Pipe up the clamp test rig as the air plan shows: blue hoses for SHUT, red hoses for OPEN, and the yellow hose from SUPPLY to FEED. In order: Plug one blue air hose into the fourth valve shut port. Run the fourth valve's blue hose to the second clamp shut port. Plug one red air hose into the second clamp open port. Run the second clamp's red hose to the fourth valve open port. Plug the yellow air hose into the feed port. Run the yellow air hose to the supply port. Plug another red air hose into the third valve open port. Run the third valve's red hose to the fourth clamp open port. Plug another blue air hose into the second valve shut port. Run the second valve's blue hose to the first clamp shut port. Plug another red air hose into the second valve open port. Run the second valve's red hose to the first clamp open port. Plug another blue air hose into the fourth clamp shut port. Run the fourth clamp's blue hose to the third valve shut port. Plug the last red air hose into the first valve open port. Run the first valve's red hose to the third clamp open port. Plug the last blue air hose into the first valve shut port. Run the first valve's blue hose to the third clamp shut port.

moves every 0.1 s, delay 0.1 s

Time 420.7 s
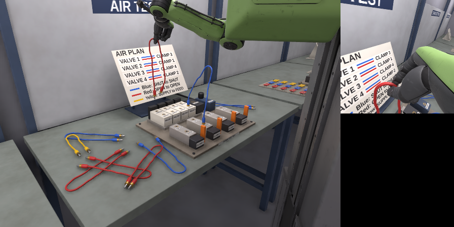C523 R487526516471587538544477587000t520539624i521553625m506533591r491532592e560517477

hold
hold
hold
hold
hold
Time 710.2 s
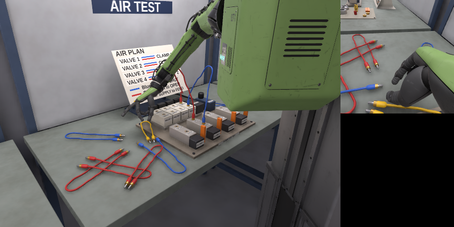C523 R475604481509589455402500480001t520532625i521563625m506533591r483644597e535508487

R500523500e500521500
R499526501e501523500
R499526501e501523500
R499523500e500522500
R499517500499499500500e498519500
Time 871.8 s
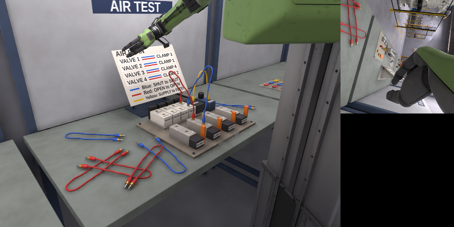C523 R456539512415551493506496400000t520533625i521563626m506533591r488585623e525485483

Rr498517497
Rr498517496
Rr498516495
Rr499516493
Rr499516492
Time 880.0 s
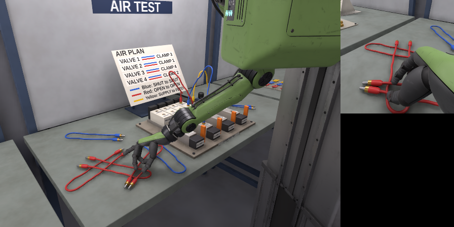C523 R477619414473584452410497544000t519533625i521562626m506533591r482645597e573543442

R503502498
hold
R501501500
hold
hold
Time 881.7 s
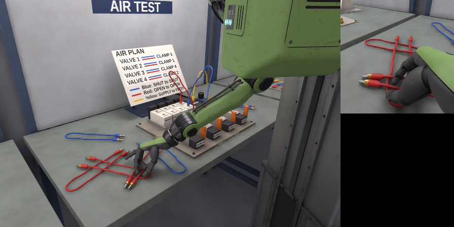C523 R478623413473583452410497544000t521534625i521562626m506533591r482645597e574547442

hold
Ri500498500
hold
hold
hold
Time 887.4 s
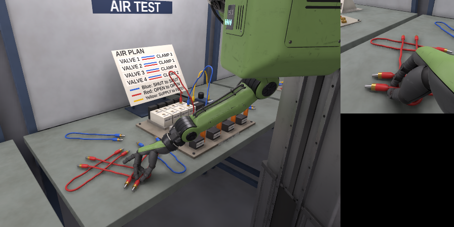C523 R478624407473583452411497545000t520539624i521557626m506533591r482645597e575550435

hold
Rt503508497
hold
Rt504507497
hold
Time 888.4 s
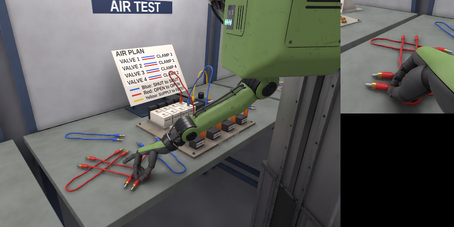C523 R478624407473583452411497545000t521540624i521558626m506533591r482645597e575550435

hold
hold
hold
hold
hold
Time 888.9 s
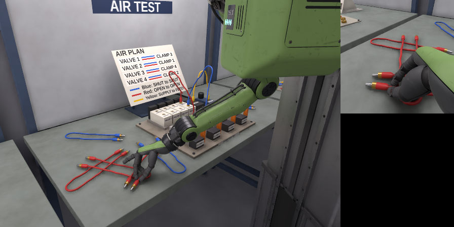C523 R478624407473583452411497545000t521541624i521558626m506533591r482645597e575550435

R500500500
R500496500e500496500
R500489500e500489500
R500484499e500484499
R500485499e500485499
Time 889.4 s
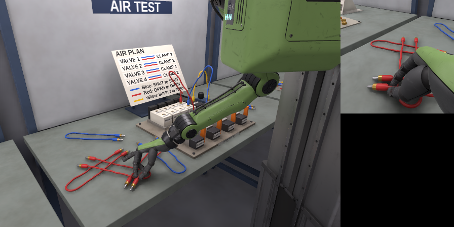C523 R477621407473584452411497545000t521541624i521558626m506533591r482645597e575548435

R500492500
R500498500
hold
hold
hold
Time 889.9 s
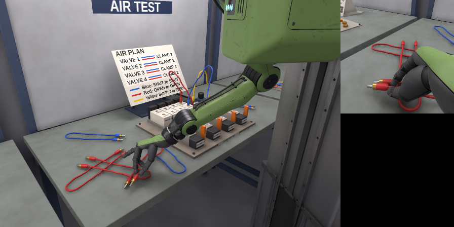C523 R478618407473584452411497545000t521541624i521558626m506533591r482645597e575544435

hold
R500497500e500497500
R500493500e500493500
R500492500e500492499
hold
hold
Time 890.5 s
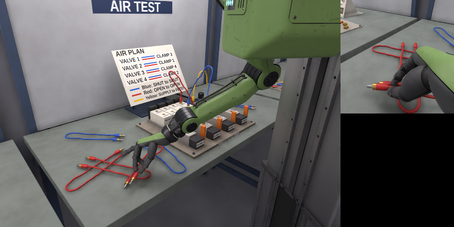C523 R478616407473584452411497545000t521541624i521558626m506533591r482645597e575542435

hold
hold
hold
Rr501494507
Rr503487512
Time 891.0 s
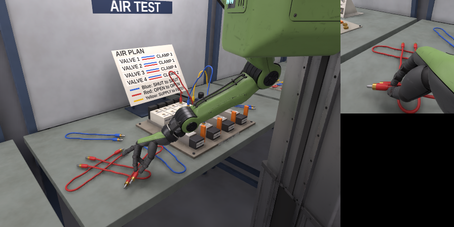C523 R478616407473583452411497545000t521541624i521558626m506533591r482645597e575542435

Rr504487512
Rr502486511
Rr499485509
Rr496484509
Rr495483508
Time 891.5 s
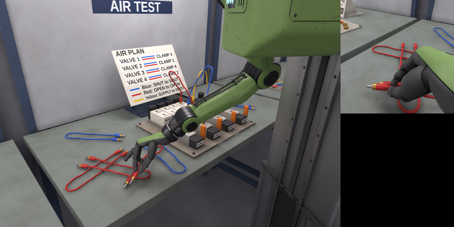C523 R478616407473584452411497545000t521541624i521558626m506533591r485625614e575542435

Rr497483506
Rr500483505
Rr502483504
Rr502483502
Rr502483501
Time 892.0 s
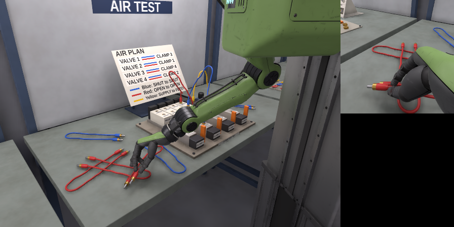C523 R478616407473584452411497545000t521541624i521559627m506533591r482598624e575542435

Rr502483500
Rr502483499
Rr502483497
Rr502484496
Rr503484495
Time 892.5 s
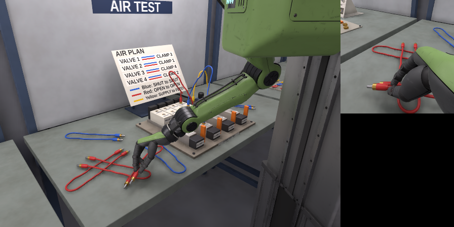C523 R478616407473584452411497545000t521541624i521559627m506533591r485570624e575542435

Rr502485494
Rr502485493
Rr502486492
Rr502488492
Rr501492493
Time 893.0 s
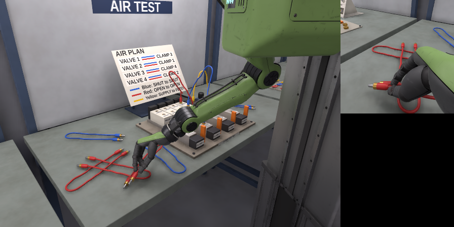C523 R478616407473584452411497545000t521541624i521559627m506533591r488547615e575542435

Rr501495494
Rr500496494
Rr500495494
Rr501496495
hold
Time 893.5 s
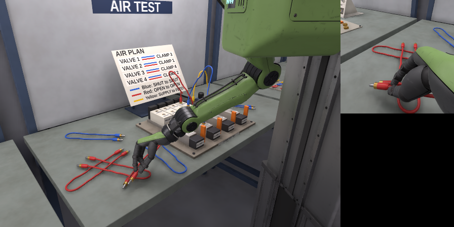C523 R478616407473583452411497545000t521541624i521559627m506533591r490541609e575542435

hold
hold
hold
Rt497503499i500499499
Rt498500500i500495499
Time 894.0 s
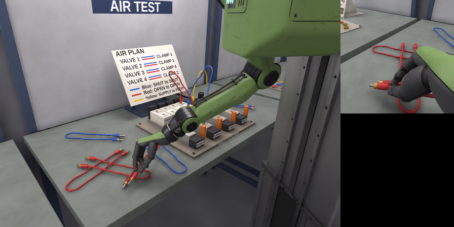C523 R478616407473583452411497545000t521541624i521559627m506533591r490540608e575542435

Rt499500500
hold
Rt500501500
Rt500501499
hold
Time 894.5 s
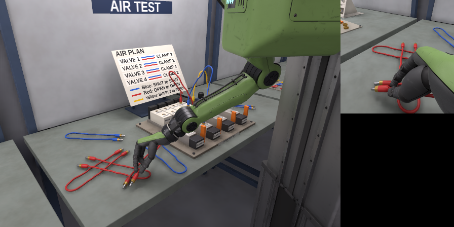C523 R478616407473583452411497545000t520539625i521557626m506533590r490540607e575542435

hold
hold
hold
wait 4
Rr499504506
hold
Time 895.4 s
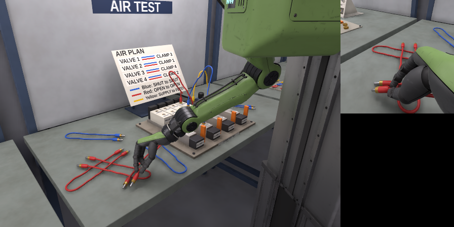C523 R478616407473583452411497545000t520538625i521556626m506532590r490539607e575542435

Rr499504505
hold
hold
hold
hold
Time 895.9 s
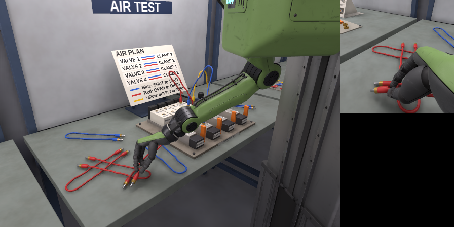C523 R478616407473584452411497545000t520538624i521556626m506533591r489543612e575542435

hold
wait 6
R500501499502500498500
R499503498503500496500
R499505498505500495500
R499507498507498494500
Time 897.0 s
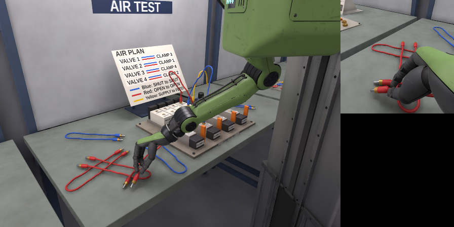C523 R478616407475585454411498545000t520538624i521556626m506533591r489543612e575542434

R499508498509496494500
R498508497509495495500
R498508497509494496500
R498507498509494496500
R499504498507494496500
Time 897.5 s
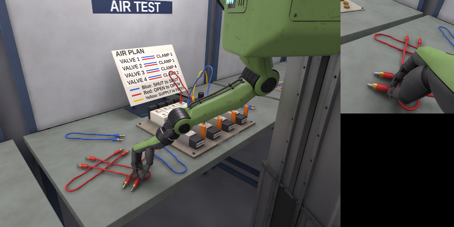C523 R477621406487593467407500538000t520538624i521555626m506533591r489544613e572546430

R500502499506495497500
R499500499505496498500
R499499499504497498500
hold
hold
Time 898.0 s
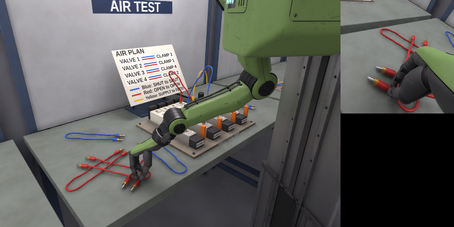C523 R477622406494597476404502530000t520538624i521555626m506533591r489544613e570548427

hold
hold
hold
hold
hold
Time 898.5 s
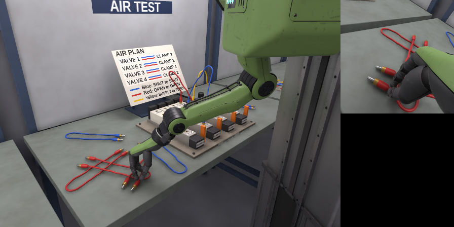C523 R477622406495597476404502529000t520538624i521555626m506533591r489544613e570548427

hold
Rt500495500i500508500
hold
hold
Ri500501499
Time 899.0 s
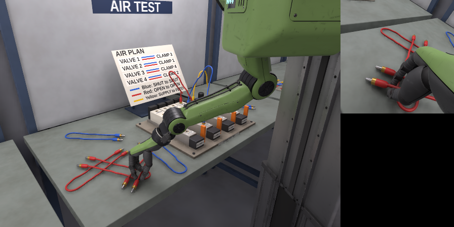C523 R477622406495597476404502529000t520536624i521561626m506533591r489544613e570548427

hold
hold
R500500500
hold
hold
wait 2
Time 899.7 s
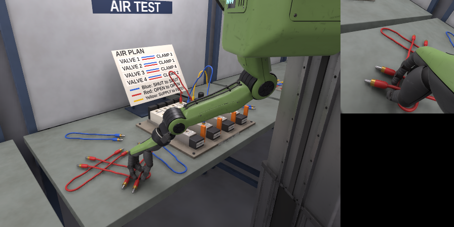C523 R477622406495597476404502529000t520534624i521562625m506533591r489544613e570548427

hold
hold
hold
R500502500
R500503500
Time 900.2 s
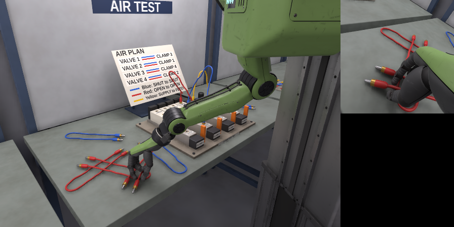C523 R477622406495597476404502529000t520534624i521562625m506533591r489544613e570548427

R500503500
R500502500
hold
hold
R500499500
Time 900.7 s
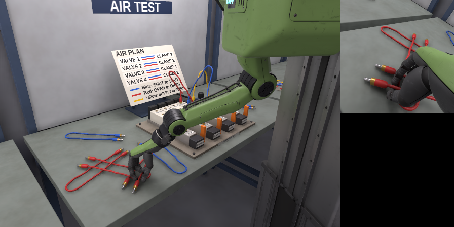C523 R477623406495597476404502529000t520534624i521562625m506533591r489544613e570548427

R500498500
R500497500
hold
R500499500
hold
